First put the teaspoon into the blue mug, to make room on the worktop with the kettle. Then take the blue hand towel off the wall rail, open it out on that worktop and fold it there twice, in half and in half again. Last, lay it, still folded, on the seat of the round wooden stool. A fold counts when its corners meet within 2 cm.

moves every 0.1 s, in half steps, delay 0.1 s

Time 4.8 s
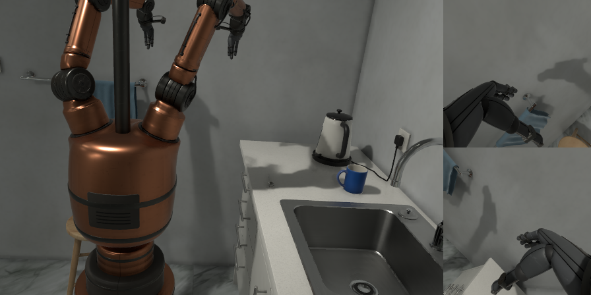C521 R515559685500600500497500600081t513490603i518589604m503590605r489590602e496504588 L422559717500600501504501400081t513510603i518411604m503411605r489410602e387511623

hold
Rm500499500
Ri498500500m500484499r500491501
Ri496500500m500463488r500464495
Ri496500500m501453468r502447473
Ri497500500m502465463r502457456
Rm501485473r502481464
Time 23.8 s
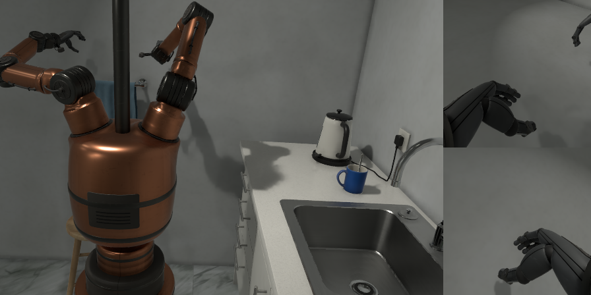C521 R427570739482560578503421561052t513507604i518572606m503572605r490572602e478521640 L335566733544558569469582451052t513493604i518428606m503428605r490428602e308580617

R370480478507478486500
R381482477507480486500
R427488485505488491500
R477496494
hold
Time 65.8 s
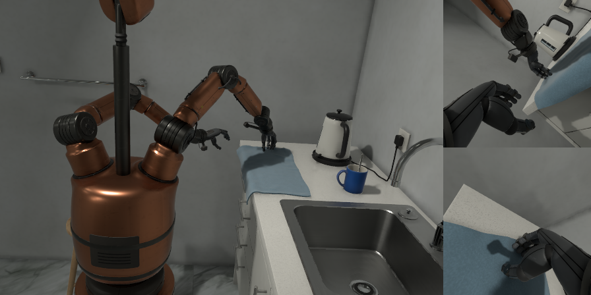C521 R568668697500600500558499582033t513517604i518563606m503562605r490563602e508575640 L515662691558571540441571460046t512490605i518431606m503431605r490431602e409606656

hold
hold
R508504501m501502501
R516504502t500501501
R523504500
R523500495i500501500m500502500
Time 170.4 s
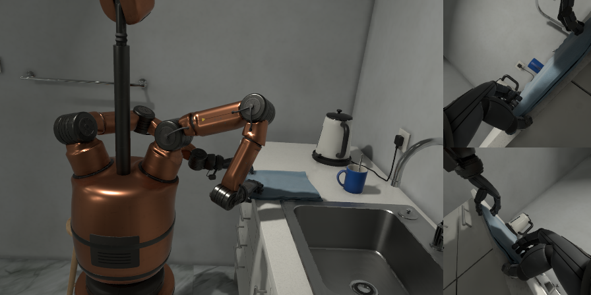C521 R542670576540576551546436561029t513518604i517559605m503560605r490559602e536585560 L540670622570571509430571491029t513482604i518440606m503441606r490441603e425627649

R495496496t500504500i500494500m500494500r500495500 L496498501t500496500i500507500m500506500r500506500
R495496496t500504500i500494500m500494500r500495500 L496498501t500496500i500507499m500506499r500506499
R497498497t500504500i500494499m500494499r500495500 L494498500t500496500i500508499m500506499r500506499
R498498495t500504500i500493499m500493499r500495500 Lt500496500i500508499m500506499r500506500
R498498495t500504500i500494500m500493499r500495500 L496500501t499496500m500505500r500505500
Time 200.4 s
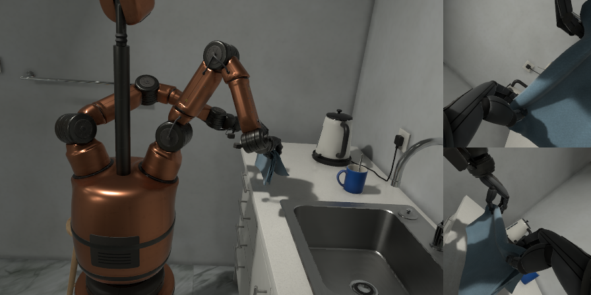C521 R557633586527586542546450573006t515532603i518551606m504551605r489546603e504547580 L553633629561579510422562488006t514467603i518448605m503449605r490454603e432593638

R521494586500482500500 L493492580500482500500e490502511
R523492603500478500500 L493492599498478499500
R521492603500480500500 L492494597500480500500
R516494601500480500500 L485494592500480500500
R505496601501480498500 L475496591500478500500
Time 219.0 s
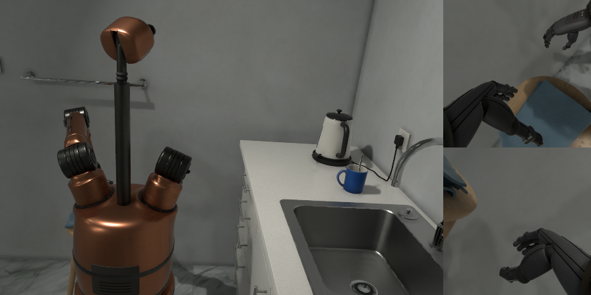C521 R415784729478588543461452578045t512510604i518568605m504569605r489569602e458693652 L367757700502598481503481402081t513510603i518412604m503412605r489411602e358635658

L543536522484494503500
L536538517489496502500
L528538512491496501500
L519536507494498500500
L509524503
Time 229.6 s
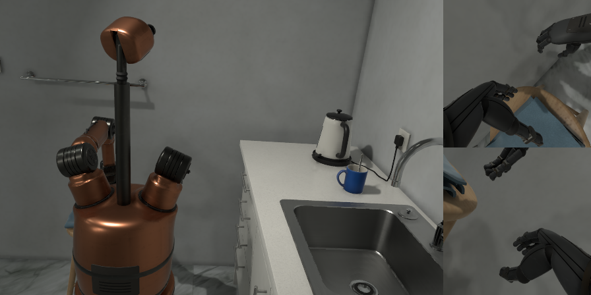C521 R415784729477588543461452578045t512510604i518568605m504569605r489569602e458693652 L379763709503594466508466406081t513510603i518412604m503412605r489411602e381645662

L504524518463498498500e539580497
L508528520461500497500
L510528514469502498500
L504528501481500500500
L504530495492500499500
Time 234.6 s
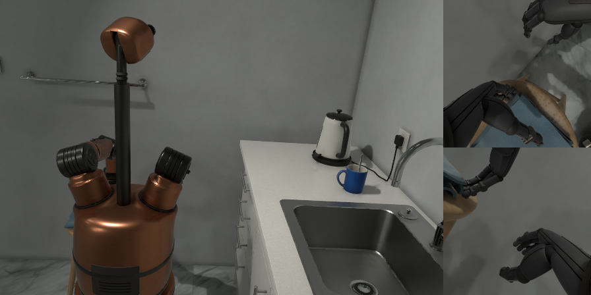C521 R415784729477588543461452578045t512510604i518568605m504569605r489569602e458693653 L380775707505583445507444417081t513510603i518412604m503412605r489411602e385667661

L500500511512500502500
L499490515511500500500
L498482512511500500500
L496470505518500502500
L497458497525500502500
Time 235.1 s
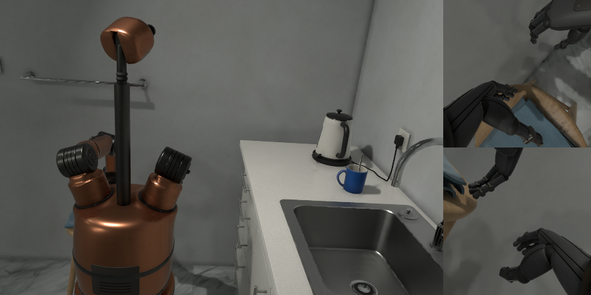C521 R415784729477588543461452578045t512510604i518568605m504569605r489569602e458693653 L380774710504589455508455411081t513510603i518412604m503412605r489411602e385663661

L495448490518500502500
L494448487510500501500
L497468490
L499490496
hold
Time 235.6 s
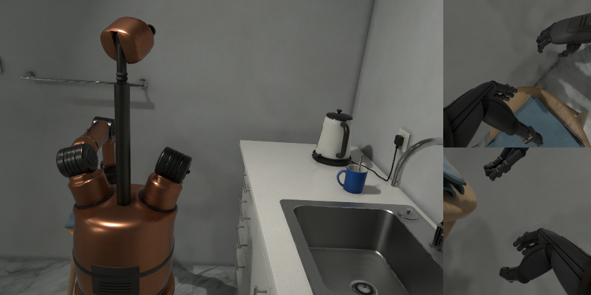C521 R415784729477588543461452578045t512510604i518568605m504569605r489569602e458693653 L379763708503594466508466406081t513510603i518412604m503412605r489411602e382645662

hold
L499506502498500499500t500491501i500507501m500506500r500507500
L500512506494500500500t500485501i500514501m500512500r500513500
L502516507492500499500i500513500m500512500r500513500
L504516506494500500500t500495500i500504500m500505500r500505500
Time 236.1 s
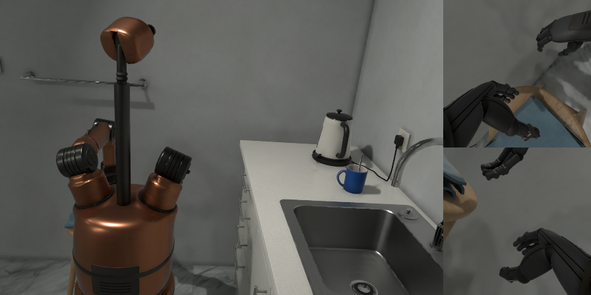C521 R415784729477588543461452578045t512510604i518568605m504569605r489569602e458693653 L379765709503593463508463407065t513499605i518422606m503420605r489421602e382647663

L501514504494500500500t500499500r500503500
L502514505494500498500t500499500i500501500m500503500
L500516506494500500500
L502516507494500500500
L504516506494500500500
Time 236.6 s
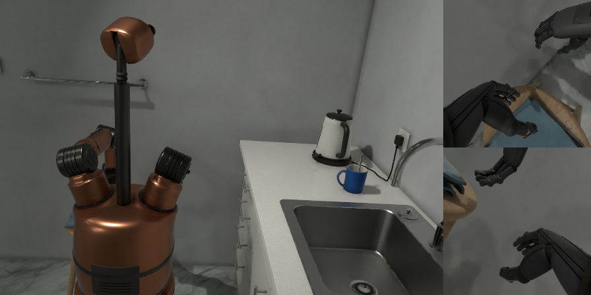C521 R415784729477588543461452578045t512510604i518568605m504569605r489569602e458693653 L380770711504590457508457410057t513495604i518426605m503426605r489426602e385656662

L501514504494500500500r500503500
L501514504496500499500t500495500i500503500m500502500
L501516504496500499500t500497500m500503500
L501514503496500501500t500494500i500504500
L501514503496500501500t500499500i500501500m501500500
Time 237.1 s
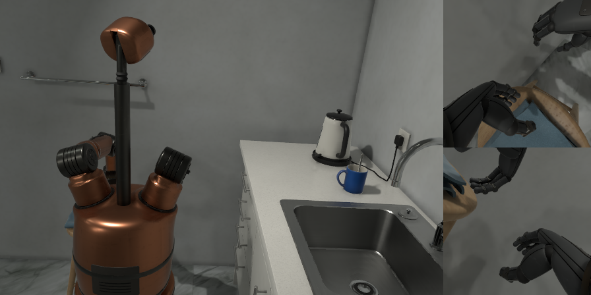C521 R415784729477588543461452578045t512510604i518568605m504569605r489569602e458693653 L380774712504588453508453412051t513492605i518429605m503428605r489428602e385663661

L502514501t500501500m500501500
L500512500498500499500t500502500
L500510500498500499500
L500510500
L501508498
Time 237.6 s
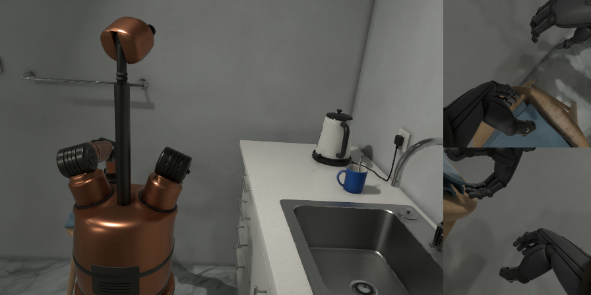C521 R415784729477588543461452578045t512510604i518568605m504569605r489569602e458693653 L380777712504587451508450413050t513492605i518429605m503429605r489428602e384669660

L499506497
L499506497
L501506498
L501502496
L500500494
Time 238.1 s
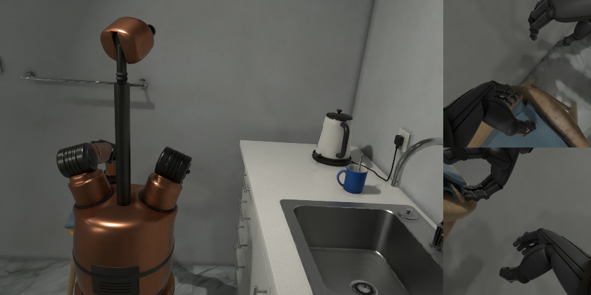C521 R415784729477588543461452578045t512510604i518568605m504569605r489569602e458693653 L380779712504587451508451413050t513492605i518429605m503429605r489428602e384672659

L500496494498500499500
L499494496
L501494496
L501494498498500499500
L501492498
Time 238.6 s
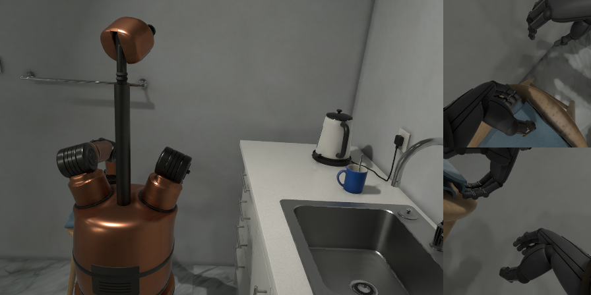C521 R415784729477588543461452578045t512510604i518568605m504569605r489569602e458693653 L380778710505586450508449414050t513492605i518429605m503429605r489428602e384670660

L499492497497500501500
L499492497497500501500
L499492497496500501500
L499492497
L501494496496500499500
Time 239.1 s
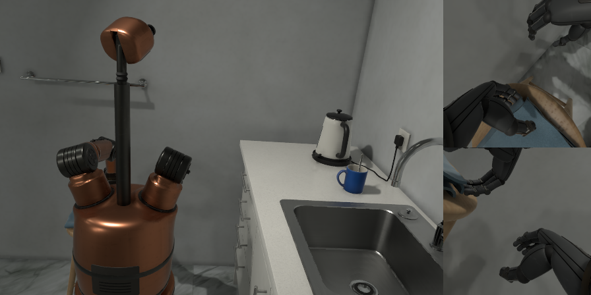C521 R415784729477588543461452578045t512510604i518568605m504569605r489569602e458693653 L380776710504585447508447416050t513492605i518429605m503429605r489428602e384668660

L501494496496500499500
L499494496
L499494496496500501500
L500496494
L500498494496500499500
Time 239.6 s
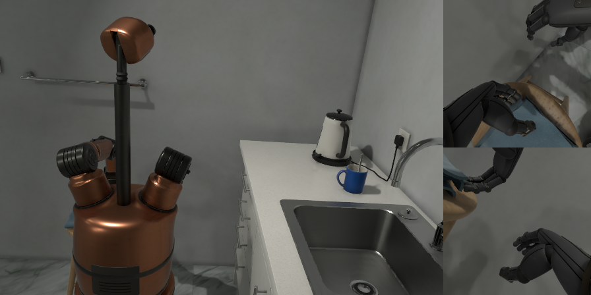C521 R415784729477588543461452578045t512510604i518568605m504569605r489569602e458693653 L380775709505583444508444417050t513492605i518429605m503429605r489428602e384668660

L500496494
L501498492498500499500
L500500494497500501500
L500500494496500501500
L500500494
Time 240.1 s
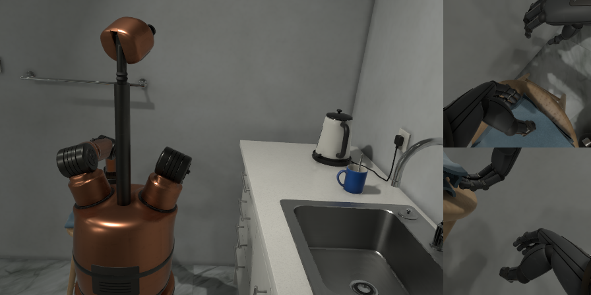C521 R415784729477588543461452578045t512510604i518568605m504569605r489569602e458693653 L380774707505581442507442419050t513492605i518429605m503429605r489428602e385667661

hold
hold
hold
L499502502
L501504503502500501500
L499504502
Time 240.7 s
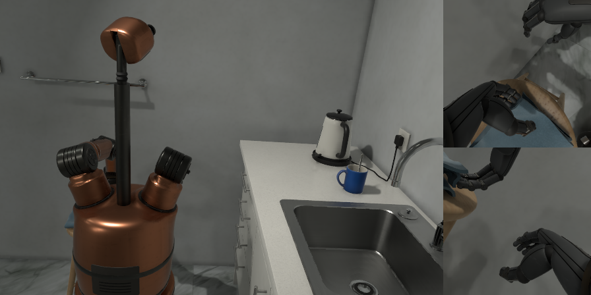C521 R415784729477588543461452578045t512510604i518568605m504569605r489569602e458693653 L380775707505581442507442419050t513492605i518429605m503429605r489428602e384668660

L499504502503500499500
L499504504503500499500
L501504504504500501500
L501502504504500501500
L501502503
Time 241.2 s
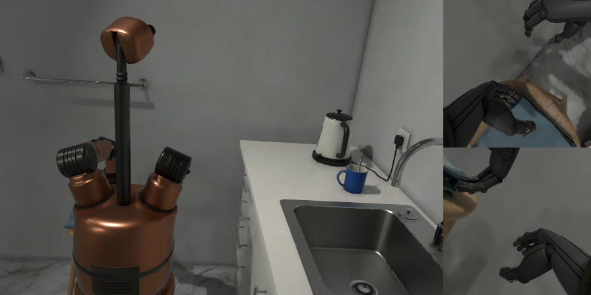C521 R415784729477588543461452578045t512510604i518568605m504569605r489569602e458693653 L380776708505583444507444418050t513492605i518429605m503429605r489428602e384669660

L501502504504500499500
L500502506
L500500506504500501500
L498500506506500502500
L500496506506500500500
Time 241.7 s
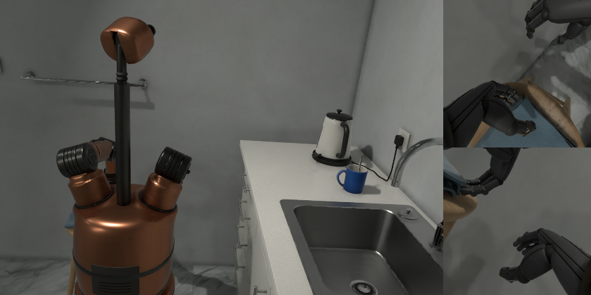C521 R415784729477588543461452578045t512510604i518568605m504569605r489569602e458693653 L380777709504585447508447416050t513492605i518429605m503429605r489428602e384669660

L500494506504500499500
L499492508504500499500
L500490506506500500500
L500484506506500500500
L500480506506500500500
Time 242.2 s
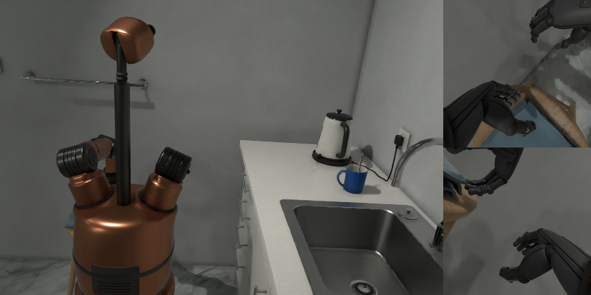C521 R415784729477588543461452578045t512510604i518568605m504569605r489569602e458693653 L380775711504587451508451413050t513492605i518429605m503429605r489428602e384666661

L501476504508500501500
L501472503508500501500
L501470503508500501500
L500472500508500501500
L500480500
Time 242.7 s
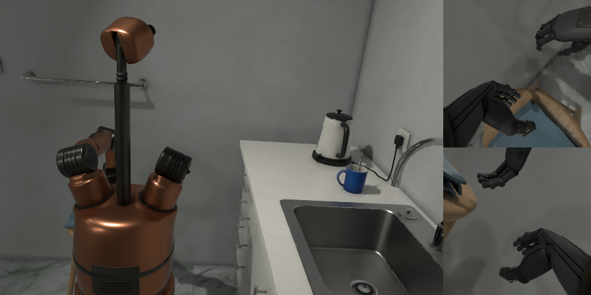C521 R415784729477588543461452578045t512510604i518568605m504569605r489569602e458693653 L380768713504591458508458410050t513492605i518429605m503429605r489428602e385657662

L500492500502500501500
hold
hold
L500514500496500501500
L500528500490500499500e508548496
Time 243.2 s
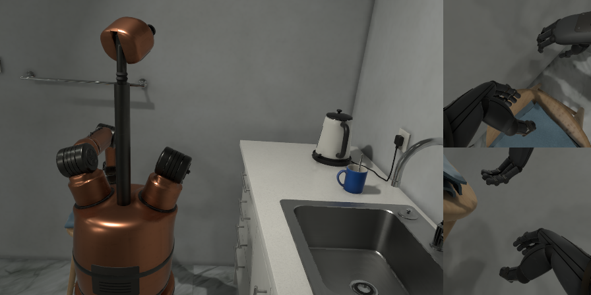C521 R415784729477588543461452578045t512510604i518568605m504569605r489569602e458693653 L380767713504591459508459409050t513492605i518429605m503429605r489428602e385653662

L500534500490500499500
L500528500492500499500
L500526500494500500500
L500524500496500501500
L501520498496500499500
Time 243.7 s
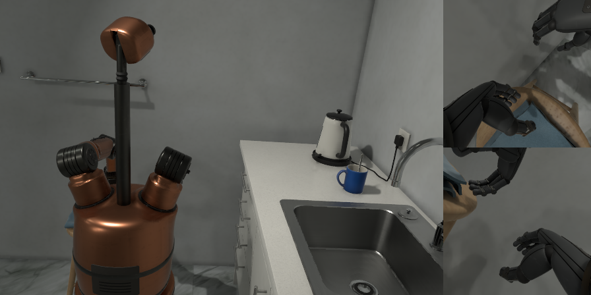C521 R415784729477588543461452578045t512510604i518568605m504569605r489569602e458693652 L380775712504588452508452413050t513492605i518429605m503429605r489428602e385666661

L501514498498500499500
L499512497
L501510498500500500500
L501508498
L501504498
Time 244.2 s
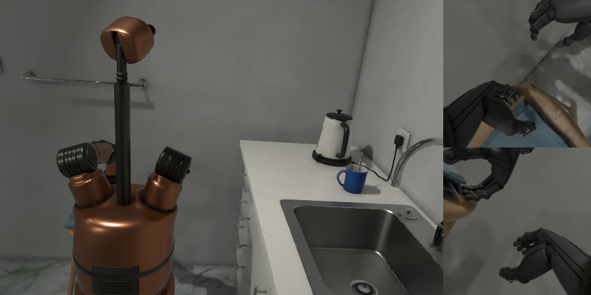C521 R415784729477588543461452578045t512510604i518568605m504569605r489569602e458693652 L380779712504587450508450414050t513492605i518429605m503429605r489428602e384673659

L501500498
L499498496
hold
L501498498
L501498496
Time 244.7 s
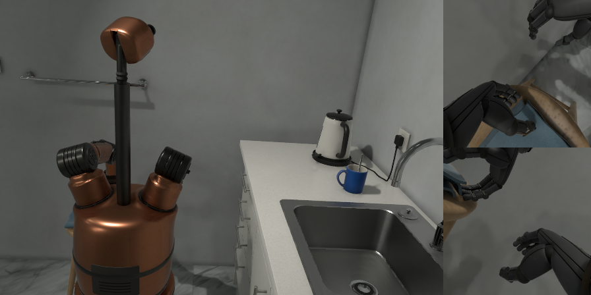C521 R415784729477588543461452578045t512510604i518568605m504569605r489569602e458693652 L380779711504587450508450414050t513492605i518429605m503429605r489428602e384672659

L499496496498500499500
L499496496
L499496496497500501500
L501496496497500501500
L499496496498500499500
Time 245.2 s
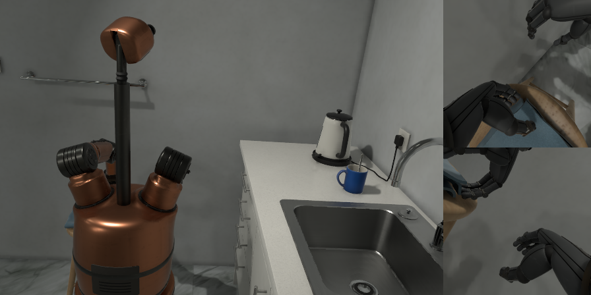C521 R415784729477588543461452578045t512510604i518568605m504569605r489569602e458693652 L380778710504586449508449414050t513492605i518429605m503429605r489428602e385671660

L499494496496500499500
L499494496
L499494496497500501500
L501494496496500501500
L501496496
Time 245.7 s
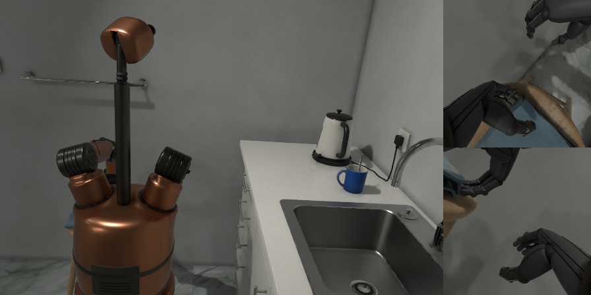C521 R415784729477588543461452578045t512510604i518568605m504569605r489569602e458693652 L380777709504584447508446416050t513492605i518429605m503429605r489428602e385669660

L499496496496500499500
L499494496496500499500
L499494496496500501500
L499496496
L499496496496500499500
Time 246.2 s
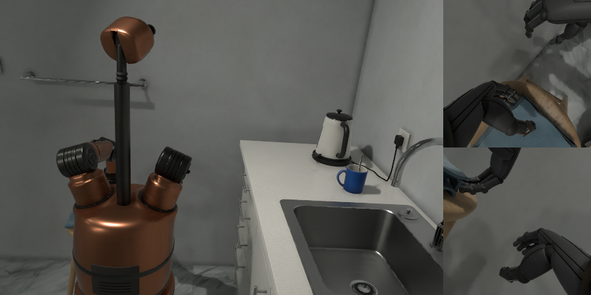C521 R415784729477588543461452578045t512510604i518568605m504569605r489569602e458693652 L380776708505582443508443418050t513492605i518429605m503429605r489428602e385669660

L501496496496500499500
L499496496
hold
L501498498
hold
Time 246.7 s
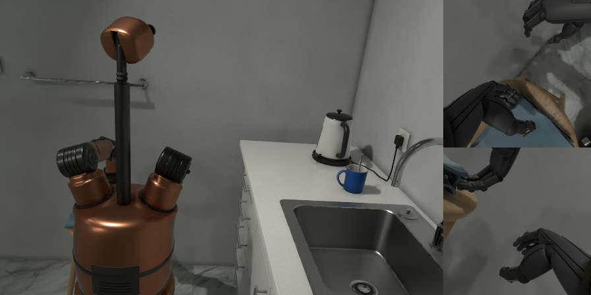C521 R415784729477588543461452578045t512510604i518568605m504569605r489569602e458693652 L380775707505581442507442419050t513492605i518429605m503429605r489428602e385668660

hold
L499500502
L501502504
L501504504502500501500
L499504502
L499502502504500499500
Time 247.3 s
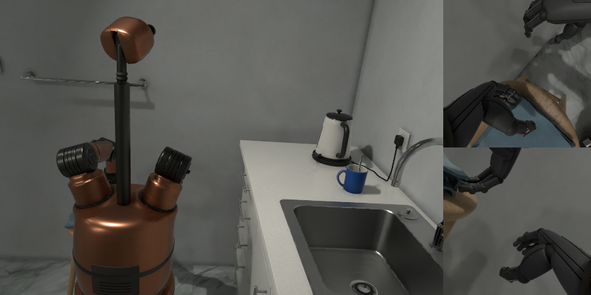C521 R415784729477588543461452578045t512510604i518568605m504569605r489569602e458693652 L380776708505582443507442419050t513492605i518429605m503429605r489428602e385670660

L499502504
L500502506504500501500
L500504506506500502500
L500502506506500500500
L499500508506500500500
